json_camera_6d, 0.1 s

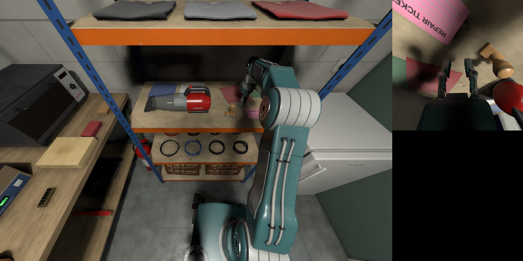R 261 -157 726, 0 62 79, -76 51 -40, 26. Base. Camera 1476, 0 -62 -78
{"arm": {"position": [0.261, -0.157, 0.726], "rotation": [0.647, 0.598, -0.474, -0.763, 0.511, -0.397], "gripper": 0.026}, "base": [0.000, 0.000, 0.000]}

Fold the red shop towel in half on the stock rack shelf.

{"arm": {"position": [0.230, -0.181, 0.748], "rotation": [0.758, 0.514, -0.401, -0.652, 0.602, -0.462], "gripper": 0.026}, "base": [0.000, 0.000, 0.000]}
